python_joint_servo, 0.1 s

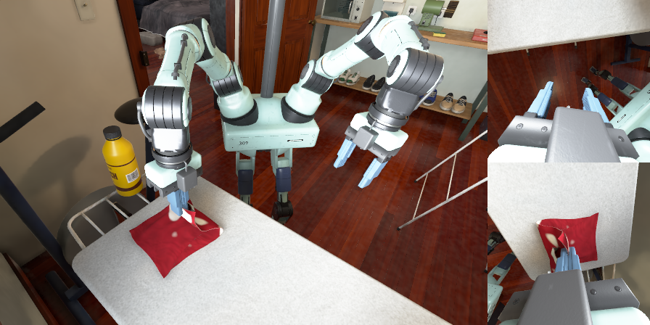R joints 4 39 -4 55 -19 76 -47, 518 -317 986, 3 -4 -100, 67 -74 5, 3. L joints -10 41 14 57 -20 82 -42, 501 63 1036, -2 -18 -98, -89 -44 9, 59. Torso joints 326. Camera 900 -243 1400, -77 12 -62, 13 99 3
right.servo_j([0.067, 0.678, -0.073, 0.964, -0.333, 1.334, -0.818])
right.gripper.move(0.003)
left.servo_j([-0.172, 0.722, 0.242, 0.991, -0.348, 1.439, -0.727])
left.gripper.move(0.059)
torso.move(0.326)

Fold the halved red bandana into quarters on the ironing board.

right.servo_j([0.148, 0.877, -0.057, 0.638, -0.289, 1.458, -0.917])
right.gripper.move(0.004)
